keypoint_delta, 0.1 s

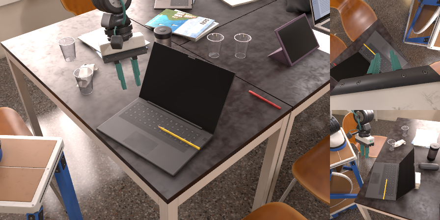R -101 548 769, 15 96 -24, -95 7 -30, 27. Camera 1560, -1 64 77, 100 2 0

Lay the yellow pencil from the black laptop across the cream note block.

R505539526508493488529493485
